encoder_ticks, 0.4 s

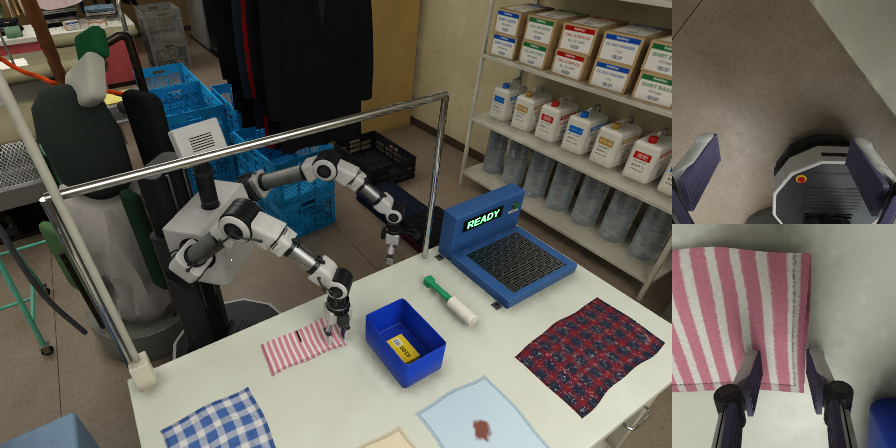R joints 140 5 88 -8 -54 -128, 592 -294 836, -4 -3 -100, 77 63 -6, 36. L joints 119 0 68 0 -51 0, 680 248 718, 0 0 -100, 0 -100 0, 96. Torso joints 443. Camera 833 -1102 1890, -22 77 -60, 97 26 -2
3646,2108,3053,1961,1429,590,36,3403,2048,2820,2049,1467,2047,96,443

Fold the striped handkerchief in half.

3648,2110,3058,1949,1421,597,25,3403,2048,2820,2049,1467,2047,96,443
